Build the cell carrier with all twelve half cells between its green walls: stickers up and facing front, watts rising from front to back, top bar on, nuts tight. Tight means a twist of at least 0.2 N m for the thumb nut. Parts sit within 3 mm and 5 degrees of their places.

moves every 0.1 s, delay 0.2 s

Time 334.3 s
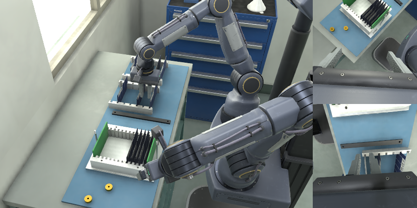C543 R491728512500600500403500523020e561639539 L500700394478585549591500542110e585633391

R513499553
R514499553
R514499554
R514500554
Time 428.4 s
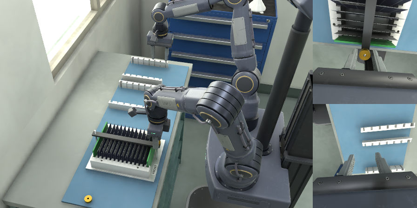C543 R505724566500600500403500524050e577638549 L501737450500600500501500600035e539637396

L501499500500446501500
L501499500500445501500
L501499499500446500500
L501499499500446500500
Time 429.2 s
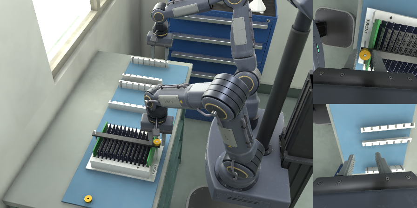C543 R505724566500600500403500524050e577638549 L501737450500600500400500495035e542634401

hold
L501499499500500500466
hold
hold
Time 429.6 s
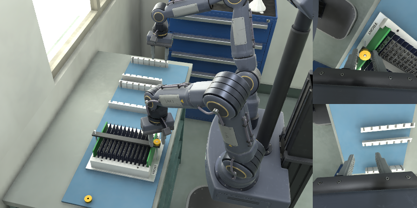C543 R505724566500600500403500524050e577638549 L501738450500600500403500475035e542634401

hold
hold
hold
hold
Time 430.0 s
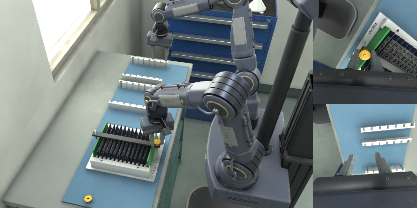C543 R505724566500600500403500524050e577638549 L501738450500600500403500475026e542634401

hold
L501500500500523500500
L501500500500546500500
L501500500500555500500e494504492
L501500500500555500500
L501500500500555500500
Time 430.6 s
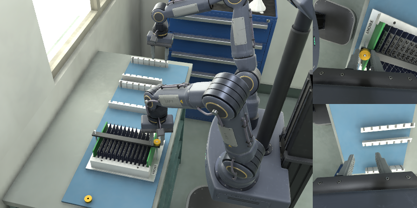C543 R505724566500600500403500524050e577638549 L501738450500600499402500518026e541635399

L501500500500554500500
L501499500500555500500
L501499500500556500500
L501499499500555499500
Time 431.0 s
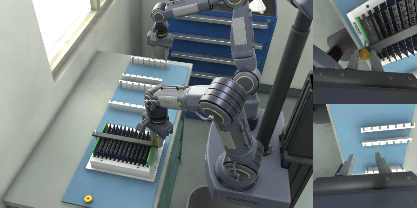C543 R505724566500600500403500524050e577638549 L501738450500600500447500585026e539636397

L501499499500556499500
L501499499500555500500
L501499499500554500500
L501499499500555500500
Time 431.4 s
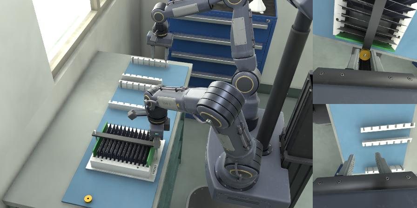C543 R505724566500600500403500524050e577638549 L501738450500600500526500597026e538637395

L501499499500554500500e493505492
L501499499500555500500
L501499499500555500500
L501499499500554500500
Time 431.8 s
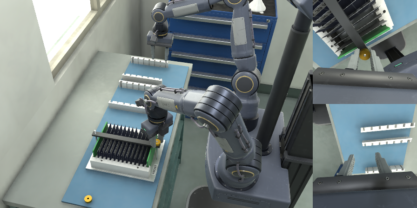C543 R505724566500600500403500524050e577638549 L501738450500600500589500547026e535639392

L501499499500555500500
L501499499500555500500
L501499499500555500500
L501499499500555500500e490509491
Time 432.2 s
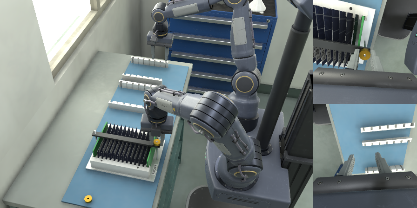C543 R505724566500600500403500524050e577638549 L501738450500600500594500467026e533641390

L501499499500555500500
L501499499500555500500
L501499499500555500500
L501499499500555500500
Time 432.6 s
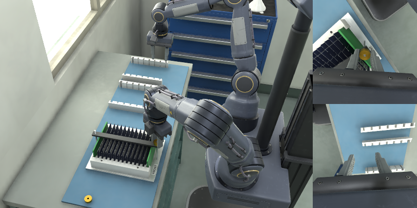C543 R505724566500600500403500524050e577638549 L501738450500600500540500408026e529645386

L501499499500555500500
L501499499500554500500e487515490
L501499499500550500510
L501499500500532500509
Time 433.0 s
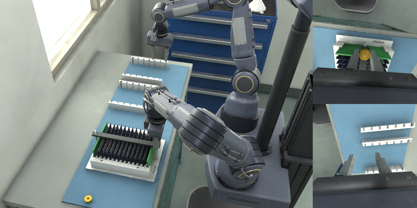C543 R505724566500600500403500524050e577638549 L501738450500600500459500409026e525649382

hold
hold
hold
hold
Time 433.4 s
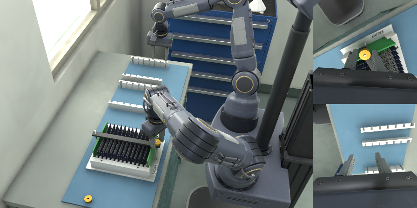C543 R505724566500600500403500524050e577638549 L501738450500600500428500430035e523652380

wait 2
L501499499500477500500
L501499499500455500500
L501499500500446501500
L501500500500446500500
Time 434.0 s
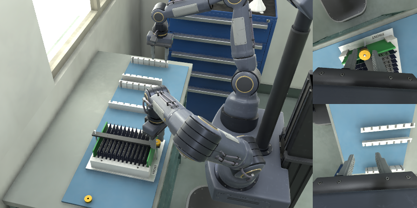C543 R505724566500600500403500524050e577638549 L501738450500600500455500411035e525649382

L501499499500445500500
L500499500500444500500
L501499500500445500500
L501499500500446500500e506494506
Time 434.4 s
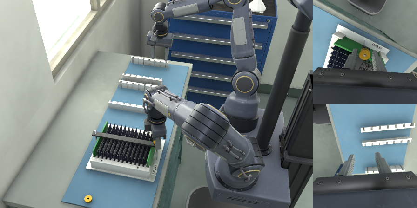C543 R505724566500600500403500524050e577638549 L501738450500600500535500406035e530644387

L501499499500444500500
L501500499500445501500
L501500500500446500500
L501499499500445500500
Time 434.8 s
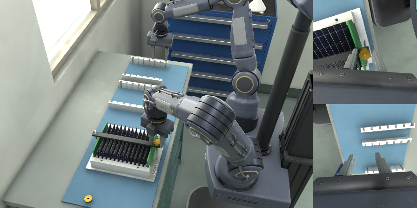C543 R505724566500600500403500524050e577638549 L501738450500600500592500462035e533641390

L501499499500446500500
L501500500500446500500
L501499500500446500500
L501499499500446500500
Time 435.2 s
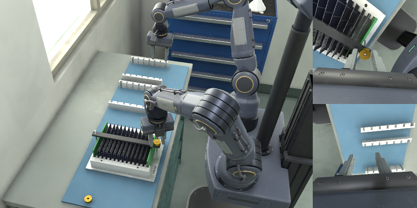C543 R505724566500600500403500524050e577638549 L501738450500600500591500542035e536639393

L501499499500446500500
L501500500500446500500e501498504
L501500500500445500500
L501500499500445500500
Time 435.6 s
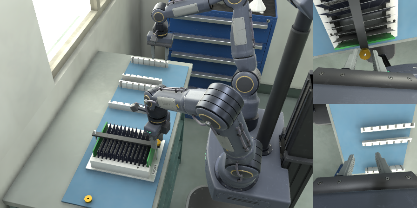C543 R505724566500600500403500524050e577638549 L501738450500600500532500595035e538637395

L501499499500445500500
L501499500500445500500
L501499500500445501500
L500499499500445501500
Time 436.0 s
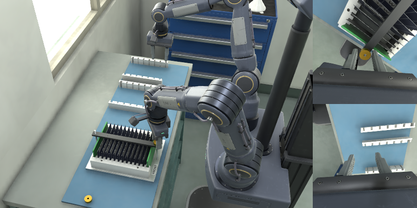C543 R505724566500600500403500524050e577638549 L501738450501600500452501588035e539636398

L501499499500445500500
L501500500500446500500
L501500500500445500500
L501499499500449500500
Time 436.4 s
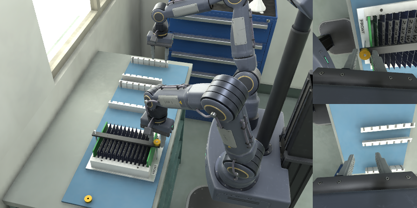C543 R505724566500600500403500524050e577638549 L501738450500600500403500525035e541635400

L501499499500468501500
L501500499500488501500
hold
L500499500500500500466
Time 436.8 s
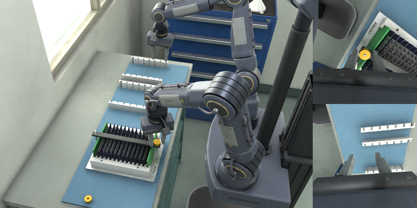C543 R505724566500600500403500524050e577638549 L501738450500600500403500475035e543634401

L501499500
hold
hold
hold
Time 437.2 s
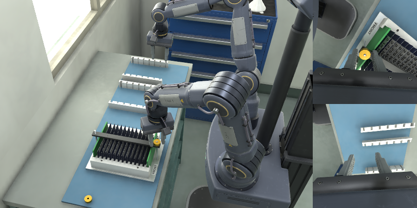C543 R505724566500600500403500524050e577638549 L501738450500600500403500475031e543634401

hold
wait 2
L501500499500523500500e496503495
L501500499500546500500
L501500499500554500500
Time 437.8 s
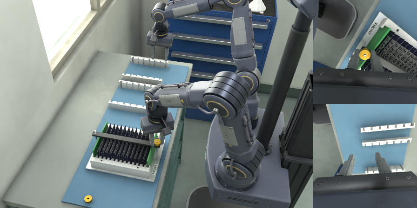C543 R505724566500600500403500524050e577638549 L501738450500600500402500479026e542634401

L501500499500555500500
L501500499500555500500
L501499499500555500500
L501499499500555500500
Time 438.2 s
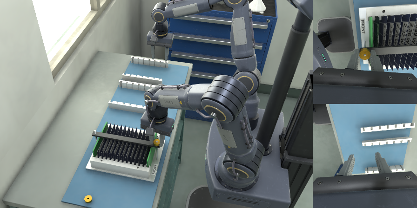C543 R505724566500600500403500524050e577638549 L501738450500600500417500556026e541635398

L501499499500556500500
L501499499500555500500
L501499499500554500500
L501499499500555500500e492505493
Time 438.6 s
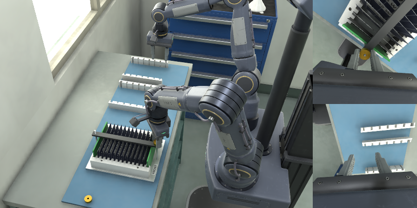C543 R505724566500600500403500524050e577638549 L501738450500600500485500599026e539636396

L501499499499555500500
L501499499499554500500
L501499500500554500500
L501499500500556500500
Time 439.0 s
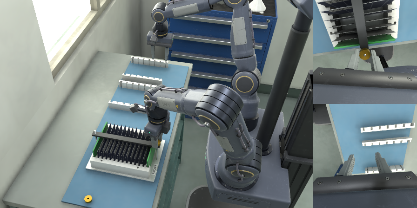C543 R505724566500600500403500524050e577638549 L501738450500600500562500578026e537638393

L501499500500555500500
L501499499500555500500
L501499499500555500500
L501499499500555500500
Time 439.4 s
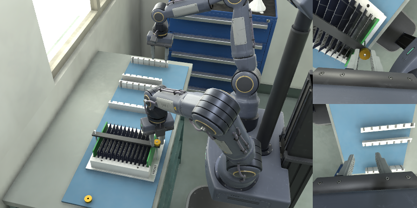C543 R505724566500600500403500524050e577638549 L501738450500600500600500508026e534640391

L501499500500556500500e491508491
L501499500500555500500
L501499500500555500500
L501499500500554500500
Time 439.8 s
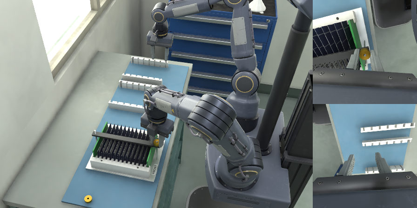C543 R505724566500600500403500524050e577638549 L501738450500600500573500432026e531643388

L501499499500554500500
L501499499500554500500e489512490
L501499499500556500500
L501499499500555500500
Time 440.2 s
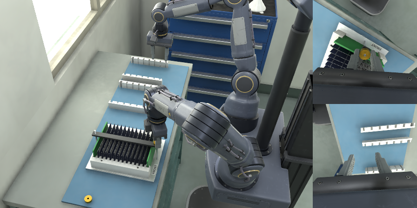C543 R505724566500600500403500524050e577638549 L501738450500600500500500400026e528647384

L501499499500551500510
L501499499500531500509
L501499499500512500500
hold
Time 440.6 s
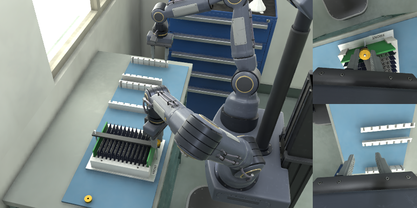C543 R505724566500600500403500524050e577638549 L501738450500600500431500427026e524651381

L501499500
hold
hold
hold
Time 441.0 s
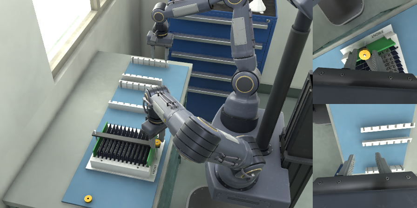C543 R505724566500600500403500524050e577638549 L501738450500600500428500431035e524651381

L501499499500477500500
L501499499500454500500
L501499500500446500500
L501500500500446500500
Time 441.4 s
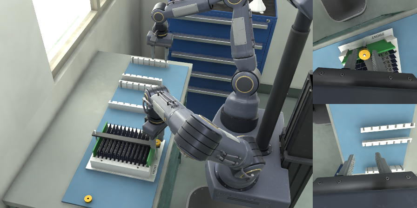C543 R505724566500600500403500524050e577638549 L501738450500600500455500411035e526649382

L501500500500445501500e507492508
L501499500500445501500
L501499499500446500500
L501499499500446500500
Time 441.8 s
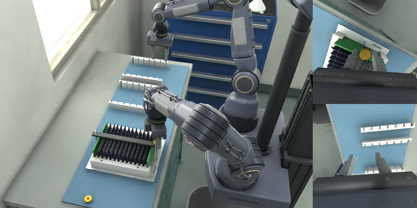C543 R505724566500600500403500524050e577638549 L501738450500600500535500406035e530644386

L501499499500446500500
L501499500500445500500
L501500500500444500500
L501499500500445500500
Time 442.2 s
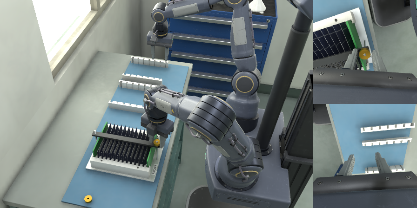C543 R505724566500600500403500524050e577638549 L501738450500600500592500461035e533641390

L501499499500446500500
L501499499500446500500
L501500500500446500500
L501500500500446501500
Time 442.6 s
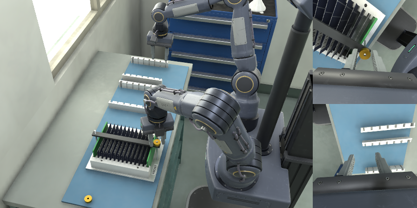C543 R505724566500600500403500524050e577638549 L501738450500600500591500542035e536639393

L501499499500446501500e503498503
L501499499500446500500
L500500499500445500500
L500500500500444500500
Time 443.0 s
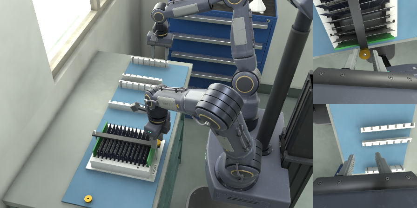C543 R505724566500600500403500524050e577638549 L501738450500600500532500595035e538637395

L501499500501445500500
L501499499501446500500
L502499499500446500500
L501499500500444500500
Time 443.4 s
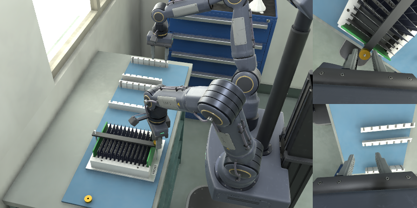C543 R505724566500600500403500524050e577638549 L501738450500600500452500588035e540636397

L501500500500446500500
L501500500500445500500
L501499499500446500500
L501499499500449501500
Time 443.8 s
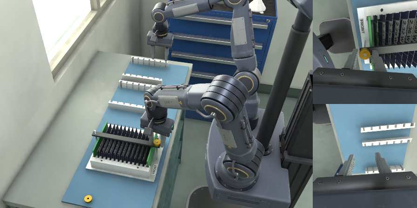C543 R505724566500600500403500524050e577638549 L501738450500600500403500524035e541635400

L501500499500468501500
L501501500500489500500
hold
hold
